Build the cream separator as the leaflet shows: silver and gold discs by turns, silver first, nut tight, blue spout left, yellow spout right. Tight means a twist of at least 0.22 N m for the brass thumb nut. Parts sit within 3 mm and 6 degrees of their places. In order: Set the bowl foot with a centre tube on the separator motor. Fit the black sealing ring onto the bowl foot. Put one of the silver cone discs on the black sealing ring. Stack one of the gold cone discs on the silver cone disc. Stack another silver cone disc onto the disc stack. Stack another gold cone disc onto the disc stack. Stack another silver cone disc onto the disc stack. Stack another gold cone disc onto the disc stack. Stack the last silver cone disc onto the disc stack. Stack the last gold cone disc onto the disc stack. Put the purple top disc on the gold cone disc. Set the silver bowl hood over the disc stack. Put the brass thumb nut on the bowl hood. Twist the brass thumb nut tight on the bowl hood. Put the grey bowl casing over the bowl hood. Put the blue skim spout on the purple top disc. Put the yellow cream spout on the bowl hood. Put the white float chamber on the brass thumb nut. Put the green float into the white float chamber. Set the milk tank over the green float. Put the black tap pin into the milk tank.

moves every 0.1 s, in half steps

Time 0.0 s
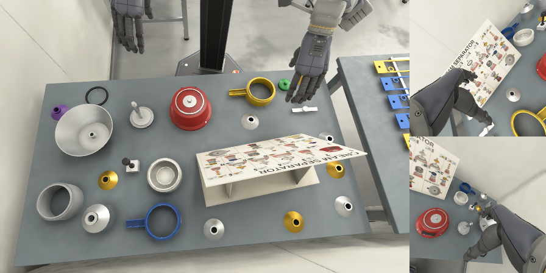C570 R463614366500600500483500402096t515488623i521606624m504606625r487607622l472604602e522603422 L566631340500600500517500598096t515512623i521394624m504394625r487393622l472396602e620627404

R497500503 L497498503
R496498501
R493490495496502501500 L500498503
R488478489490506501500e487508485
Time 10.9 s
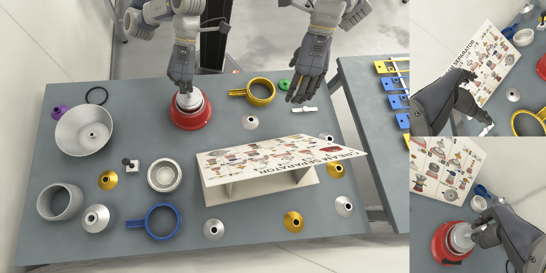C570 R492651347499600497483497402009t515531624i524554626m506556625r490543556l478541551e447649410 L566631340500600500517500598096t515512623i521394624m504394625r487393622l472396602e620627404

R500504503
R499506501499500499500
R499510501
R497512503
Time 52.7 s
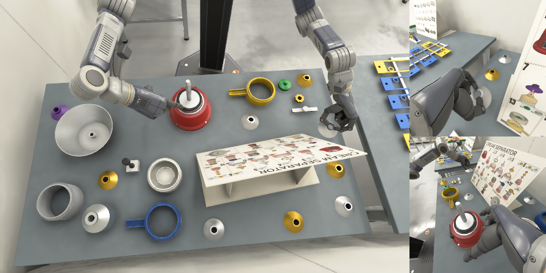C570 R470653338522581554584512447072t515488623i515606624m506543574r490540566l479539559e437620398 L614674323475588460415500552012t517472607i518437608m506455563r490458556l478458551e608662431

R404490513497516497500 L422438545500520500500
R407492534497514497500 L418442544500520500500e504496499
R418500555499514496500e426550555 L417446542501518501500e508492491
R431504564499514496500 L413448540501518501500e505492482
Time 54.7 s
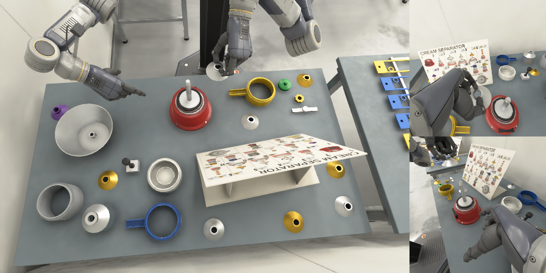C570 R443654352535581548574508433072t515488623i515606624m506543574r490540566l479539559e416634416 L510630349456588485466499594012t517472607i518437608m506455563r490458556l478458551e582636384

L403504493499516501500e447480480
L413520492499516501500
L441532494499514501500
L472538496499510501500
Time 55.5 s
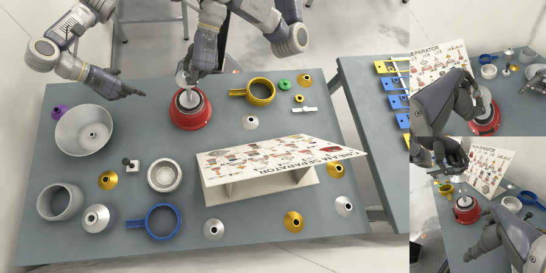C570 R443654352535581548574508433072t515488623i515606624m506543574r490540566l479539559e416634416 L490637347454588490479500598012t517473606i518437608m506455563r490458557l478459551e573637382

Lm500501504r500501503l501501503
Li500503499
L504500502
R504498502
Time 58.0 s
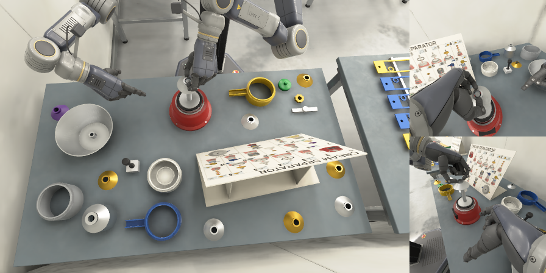C570 R444654352535580548574508433072t515488623i515606624m506543574r490540566l479539559e417635416 L491646347455589489479501598012t517473606i518437608m506456567r490459560l479460554e575641385

L503576503e520542531
L501580501e518544535
L501578501e514540533
L503562503e511530528
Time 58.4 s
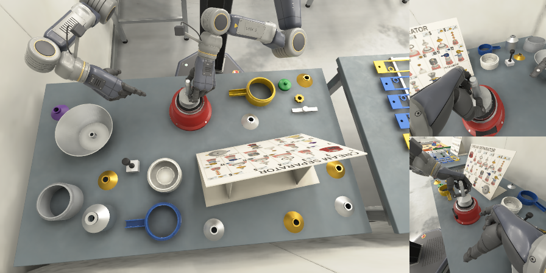C570 R444654352535581548574508433072t515488623i515606624m506543574r490540566l479539559e417635416 L491664347455589490479501598012t517473606i518437608m506456567r490459560l479460554e579650392

L501542501
L501520501
hold
hold
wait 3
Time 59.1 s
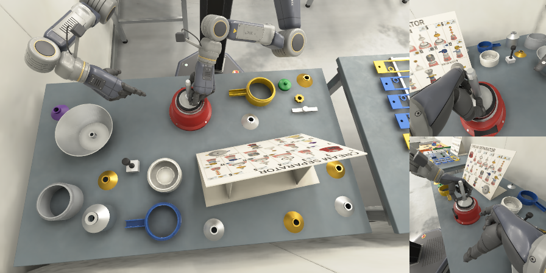C570 R444654352535580548574508433072t515488623i515606624m506543574r490540566l479539559e417634416 L491668347455589489479501598012t517473606i518437608m506456567r490459560l479460554e580653395

hold
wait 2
Lt501499500m500500501r500500501
hold
hold
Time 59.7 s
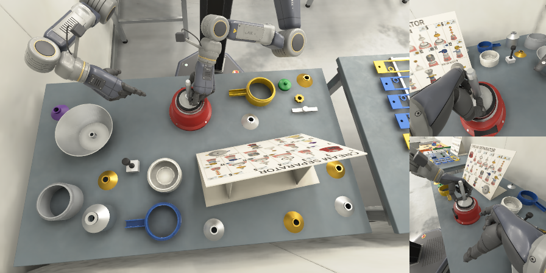C570 R444654352535580548574508433072t515488623i515606624m506543574r490540566l479539559e417634416 L491668347455589489479501598012t517473607i518437608m506456568r490459560l479460554e580653395

hold
hold
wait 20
L504494502i500501500
L515474505t500501500i500499500
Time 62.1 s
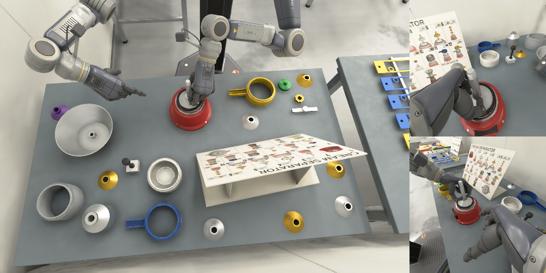C570 R444654352535580548574508433072t515488623i515606624m506543574r490540566l479539559e417634416 L491667347455589490479501598012t518473607i518437608m506456568r490459561l479460554e580653395

L528450507t500502500i500498500
L544432507500494500500t500504500i500496500e515476484
L556428506501490501500t498511502i499487500m500500503r500500502l500500502e521474484
L572436503500488503500t498511502i498485501m500500504r500501503l500501504e533484498
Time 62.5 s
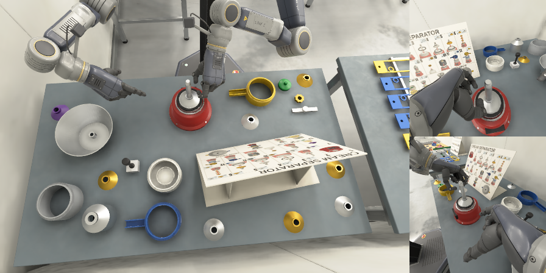C570 R444654352535580548574508433072t515488623i515606624m506543574r490540566l479539559e417635416 L500654348455588488475501597020t517478607i517432608m506456569r490459561l479460555e583649393

L588448496500486503500t498507501m500500505r500501504l500501504e545494511
L598460493500484503500e551500521
L600470489500484503500r500500502e552504528
L601478484500484503500l500500501e552506534
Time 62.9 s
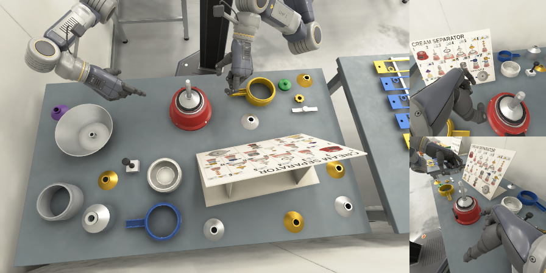C570 R444654352535580548574508433072t515488623i515606624m506543574r490540566l479539559e417634416 L520645346454587482464501593032t515485608i516420609m506456574r490460565l479461559e594649397

L602482482500484503500r500500501e550508538
L600486477499484501500e546508539
L599488473499484501500e540508539
L599492470499484501500e535508539
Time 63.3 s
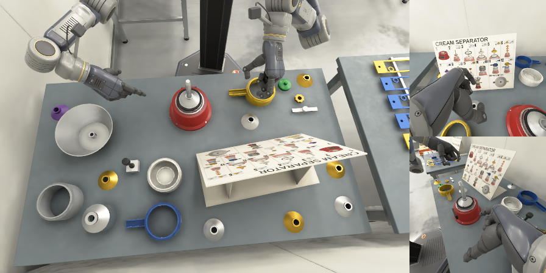C570 R444654352535580548574508433072t515488623i515606624m506543574r490540566l479539559e417634416 L542642341455586476453500588032t515485608i516420609m506456574r490460566l478461560e604651406

L598496469499484501500e530506537
L595498466498484504500e528504534
L596500463498484504500
L596502460499484501500
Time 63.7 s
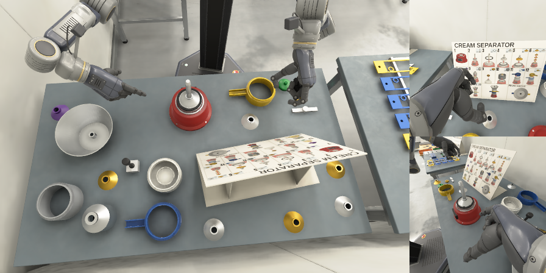C570 R444654352535580548574508433072t515488623i515606624m506543574r490540566l479539559e417634416 L564641333456585470443500582032t515485608i516420609m506456574r490460566l478461560e610652414

L593506457499484501500
L590508454497484503500e513496515
L589512453497484503500e514494509
L588516451496484501500e508494503
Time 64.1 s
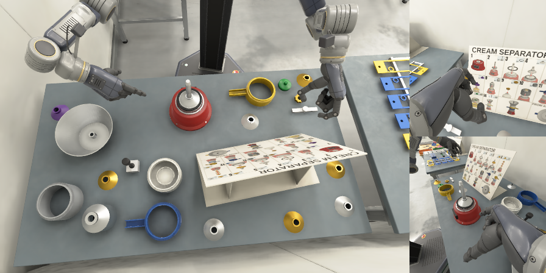C570 R444654352535581548574508433072t515488623i515606624m506543574r490540566l479539559e417634416 L585644323458583464434500575032t515485608i516420609m506456574r490460566l478461560e613651417

L585520448496484501500e506494497
L582522445497484503500e503490492
L580528445497482503500e501490486
L575534443497482500500e498490483
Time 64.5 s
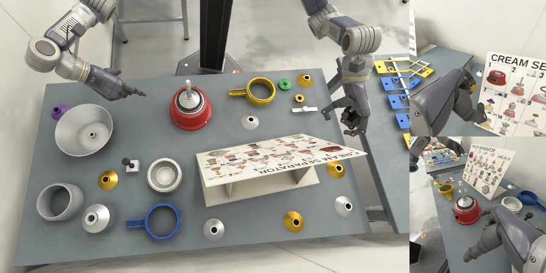C570 R444654352535581548574508433072t515488623i515606624m506543574r490540566l479539559e417634416 L604649310461582458425499567032t515485608i516420609m506456574r490460566l478461560e614649416

L570540443497484500500e494490478
L564548443496484501500e490492477
L558560445496484501500e486494475
L550570450496482501500e483496475
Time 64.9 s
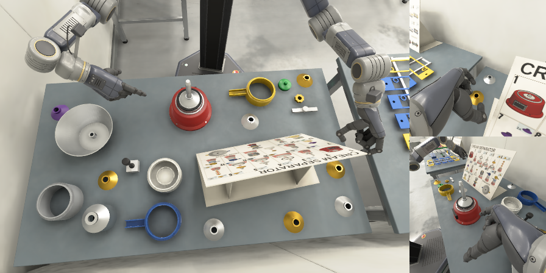C570 R444654352535581548574508433072t515488623i515606624m506543574r490540566l479539559e417635416 L619660297466581452418499557032t515485608i516420609m506456574r490460566l478461560e613647412

L541578456496482501500
L527586465496484501500
L517588477496484501500
L508576488497486500500
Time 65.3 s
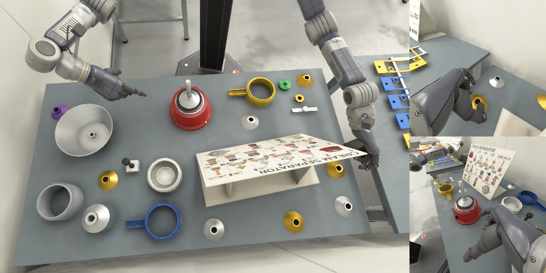C570 R444654352535581548574508433072t515488623i515606624m506543574r490540566l479539559e417634416 L627679289471579446412499547032t515485608i516420609m506456574r490460566l478461560e608649408

L499556496497490500500
L497528500
hold
hold
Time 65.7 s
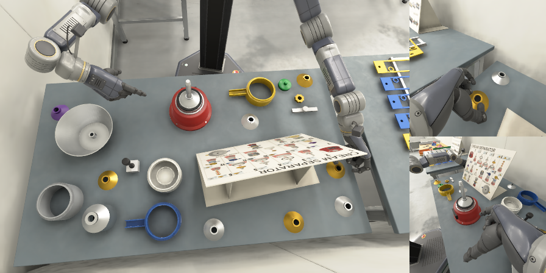C570 R444654352535581548574508433072t515488623i515606624m506543574r490540566l479539559e417634416 L628687288473579444410500543032t515485608i516420609m506456574r490460566l478461560e605651407

hold
hold
L497498503
L496496501
hold
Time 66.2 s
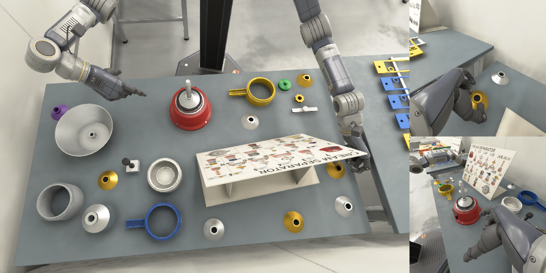C570 R444654352535581548574508433072t515488623i515606624m506543574r490540566l479539559e417634416 L627687288473579444410500543032t515485608i516420609m506456574r490460566l478461560e605651407

hold
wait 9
L498514504t501496498i500505498
L498528504
L500530503t501496499
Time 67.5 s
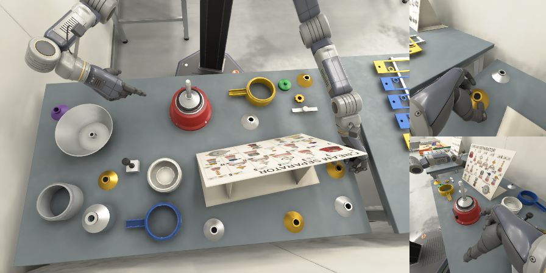C570 R444654352535581548574508433072t515488623i515606624m506543574r490540566l479539559e417634416 L627690288473579444410500543028t516482607i516424608m506456574r490460566l478461560e604651407

L500520503500500500500t501495500i501505500
L500510503
L499502501i500505500
Li500505500
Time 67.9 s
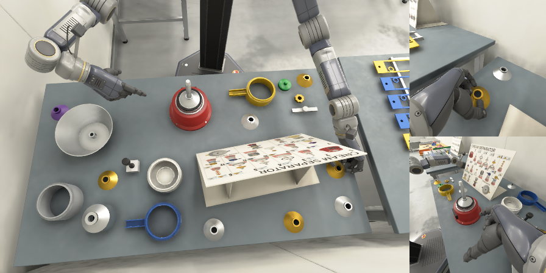C570 R444654352535581548574508433072t515488623i515606624m506543574r490540566l479539559e417634416 L627693288473579445410500543020t517478607i517429608m506456574r490460566l478461560e604652407

Lt500499499i501505500
Lt500497499i500505500
Lt500496500i500505500
Lt500496500i500505500
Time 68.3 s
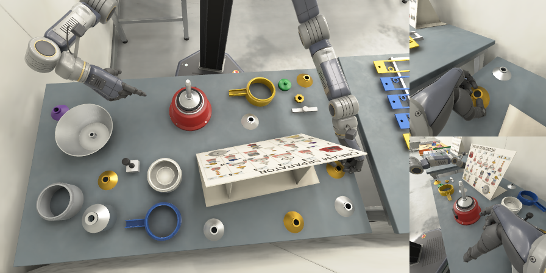C570 R444654352535581548574508433072t515488623i515606624m506543574r490540566l479539559e417634416 L627693288473579445410500543014t517475606i518435608m506456574r490460566l478461560e604652407

Lt501496500i501505500
Lt501498500i501505500
Lt500499499i500502499
Lt500496498i501504497m500500497r500500497l501500498
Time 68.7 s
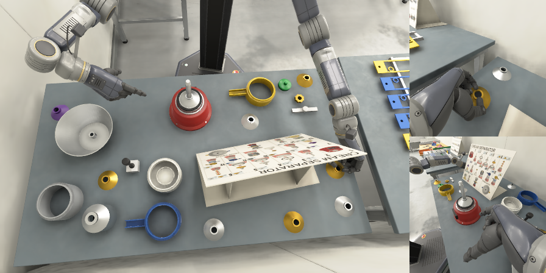C570 R444654352535581548574508433072t515488623i515606624m506543574r490540566l479539559e417634416 L627693288473579444410500543012t517473607i518438609m506456574r490460566l478461560e604652407

hold
Lt500495498i501507497m500500497r500500497l501500497
Lm500500497r500500497
Lm500500497r500500497l501500498
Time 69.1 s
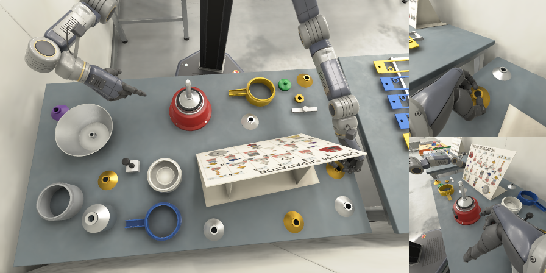C570 R444654352535581548574508433072t515488623i515606624m506543574r490540566l479539559e417634416 L627693288473579444410500543011t518472607i518437609m507456569r490460562l479461556e604652407

Lm500500497r500500497l500500498
hold
Lm500500497r500499497l500500498
hold
Lm500500497r500499498l500499498
hold
Lm500499498r499499498l500499498
hold
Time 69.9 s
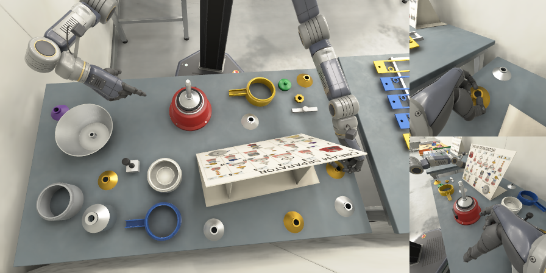C570 R444654352535581548574508433072t515488623i515606624m506543574r490540566l479539559e417634416 L627693288473579445410500543011t518472607i518437609m507455563r490458556l478459551e604652407

hold
Lr500498499l500499499
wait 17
L491468505500502500500e511494503
L482438510500506500500e518494508
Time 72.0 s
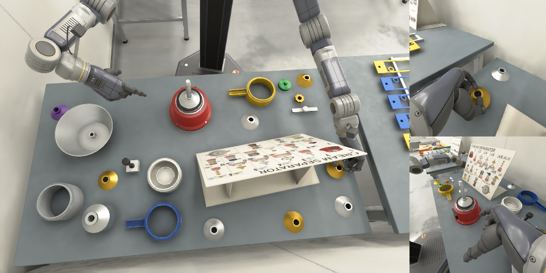C570 R444654352535580548574508433072t515488623i515606624m506543574r490540566l479539559e417635416 L626689289472579445410500544011t518472607i518437609m507455563r490457555l478458551e605651407

L473414521500510500500e520496517
L467406535501514501500
L470408554501516501500t499496497
L476416567501518501500
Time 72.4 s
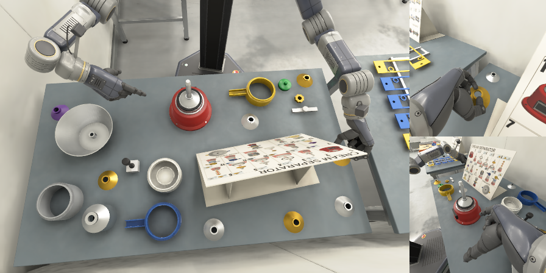C570 R444654352535580548574508433072t515488623i515606624m506543574r490540566l479539559e417634416 L619670298467579448415499553011t517472607i518437609m507455563r490457555l478458550e609652413

L481424578501518501500
L481432587503518503500e523508547
L479440594503518503500e521508548
L475446595503518503500e514510546
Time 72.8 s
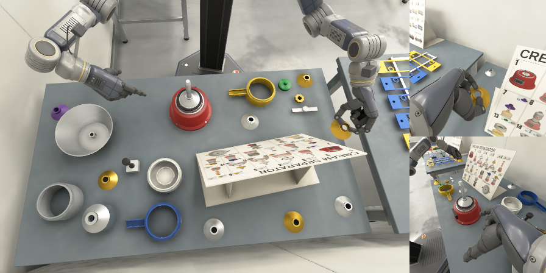C570 R444654352535580548574508433072t515488623i515606624m506543574r490540566l479539559e417634416 L614655317460579454422497563011t517472607i517437609m507455563r490457555l478458550e613655424

L466452594503518503500e509510543
L458456591504520502500
L446460586504520502500
L435464580503520503500
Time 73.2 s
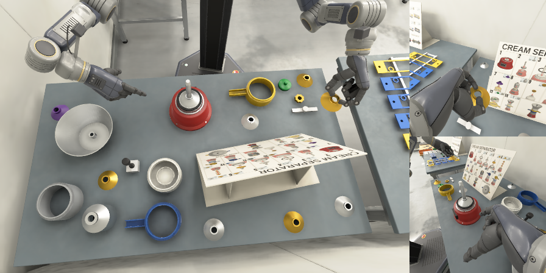C570 R444654352535580548574508433072t515488623i515606624m506543574r490540566l479539559e417634416 L603646336453579461432495573011t517472607i517437609m507455563r490457555l478458550e614658433

L424466571503520503500
L413470562503520500500e501498501
L405472550503520500500e505494490
L400474541501520501500e503492479
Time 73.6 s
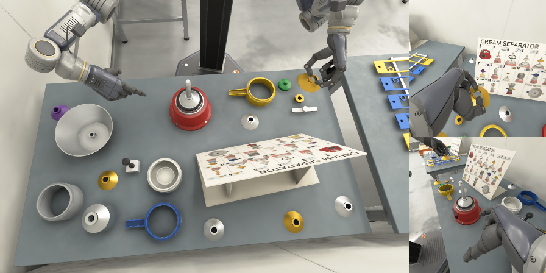C570 R444654352535581548574508433072t515488623i515606624m506543574r490540566l479539559e417634415 L584640349448580469443494582011t517472607i517437609m507455563r490457555l478458550e613659434

R500500503 L396476531500522500500e499490466
L395478524500522500500e498486456
L393478518499522501500e497482446
L392480514499522501500e494478439
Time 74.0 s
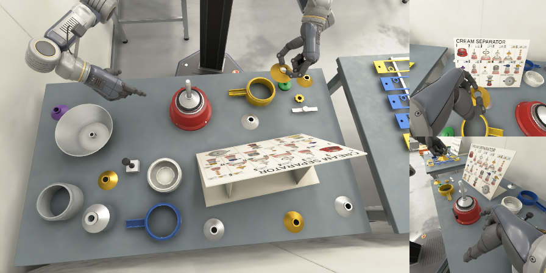C570 R444654352535580548574508433072t515488623i515606624m506543574r490540566l479539559e417634416 L560636353444579478457495590011t517472607i517437609m507455563r490457555l478458550e613656425

L390482509497520500500e485476433
L392484505497520500500e477474429
L391486501497522500500e471474429
L391488498496522501500e463474431
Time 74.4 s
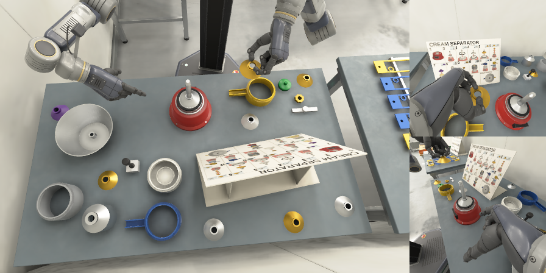C570 R444654352535581548574508433072t515488623i515606624m506543574r490540566l479539559e417634416 L536632354441580485472497596011t517472607i517437609m507455563r490457555l478458550e609650409

L391490495496522501500e455476435
L391492492497522500500e453476438
L391494492499522501500t499497498i502508496e448476445
L392498490497522503500e445480453
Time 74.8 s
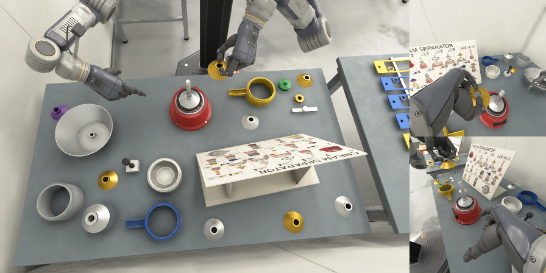C570 R444654352535581548574508433072t515488623i515606624m506543574r490540566l479539559e417634416 L511631352439579494489498599011t517472607i518437609m507455563r490457555l478458550e598644395

L394504487497522503500e443484460
L400512484499522501500e444488467
L424520484499518501500e460498482
L451524487499512501500
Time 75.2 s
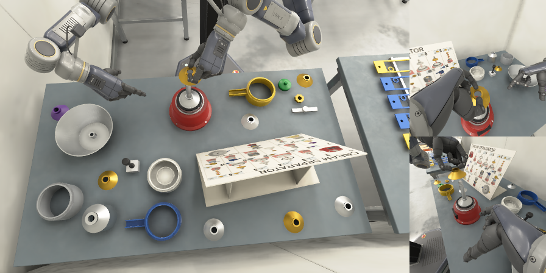C570 R444654352535580548574508433072t515488623i515606624m506543574r490540566l479539559e417635416 L492635348439579503503499600011t517472607i518437609m507455563r490457555l478458550e587641388

L478518493499506501500
hold
hold
hold
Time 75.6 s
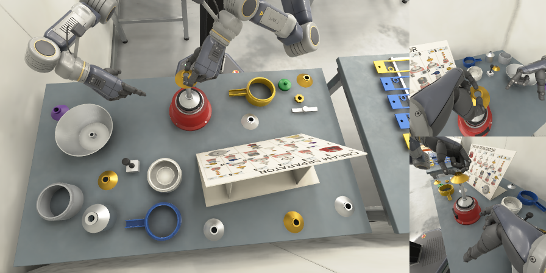C570 R444654352535581548574508433072t515488623i515606624m506543574r490540566l479539559e416635416 L490636348439579504505499600011t517472607i518437609m507455563r490457555l478458550e585642388

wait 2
L504498502
hold
L504498502
hold
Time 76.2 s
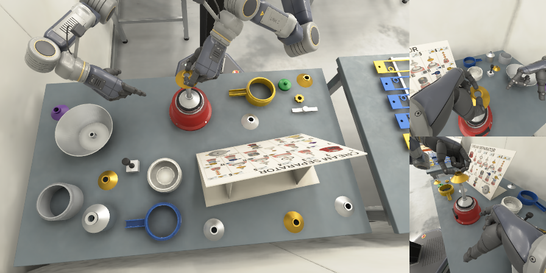C570 R444654352535580548574508433072t515488623i515606624m506543574r490540566l479539559e416635416 L490636347439579504505499600011t517472607i518437609m507455563r490457555l478458550e586642388

hold
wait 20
L501502501
L501502501503500500500
L503504503504500499500t501497498
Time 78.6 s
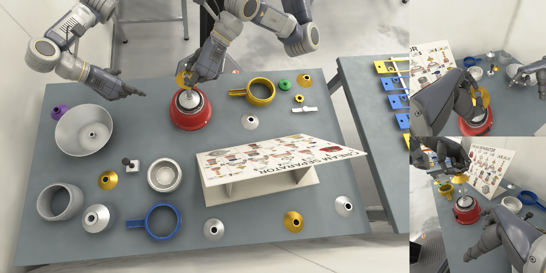C570 R444654352535580548574508433072t515488623i515606624m506543574r490540566l479539559e416635416 L490637347439579504505498600011t517472607i518437609m507455563r490457555l478458550e586642388

L503504503504500499500
L501508501
L501514501
L503530503
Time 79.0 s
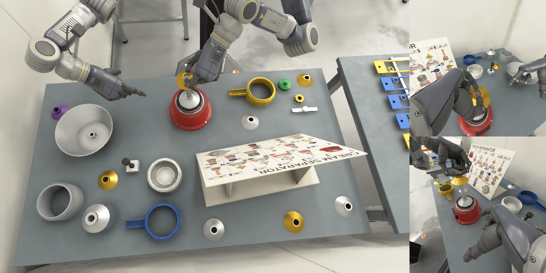C570 R444654352535580548574508433072t515488623i515606624m506543574r490540566l479539559e416635416 L490639347439579506505496600011t518472607i518437609m507455563r490457555l478458550e586643389

L503548503
L501564501e510536532
L501572501e511538536
L501574501e508540539
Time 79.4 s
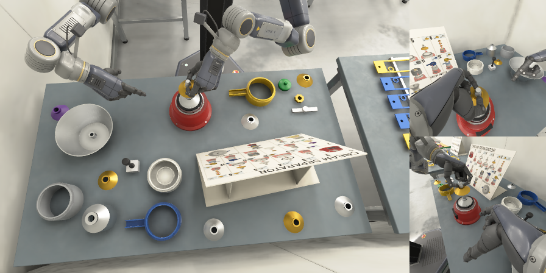C570 R444654352535581548574508433072t515488623i515606624m506543574r490540566l479539559e417635416 L491652347439579506505496600011t518472607i518437609m507455563r490457555l478458550e587651396

L501570501e505538539
L500554503e503528530
L500538503e502518520
L501520501
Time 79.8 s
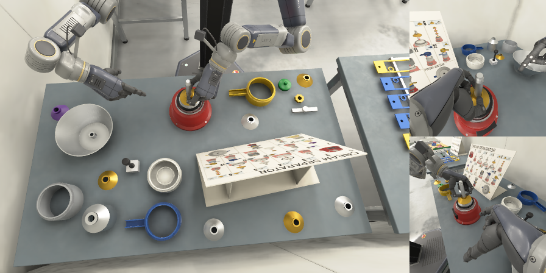C570 R444654352535581548574508433072t515488623i515606624m506543574r490540566l479539559e417635416 L490665347439579506505497600011t518472607i518437609m507455563r490457555l478458550e588657402

hold
hold
hold
hold
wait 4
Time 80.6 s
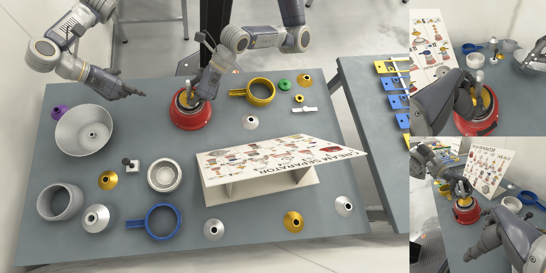C570 R444654352535580548574508433072t515488623i515606624m506543574r490540566l479539559e417635416 L490666347439579506505496600011t518472608i518437609m507455563r490457555l478458550e588658403

hold
hold
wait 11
Lt499498499i500505498
L505494503t500499500i500501500
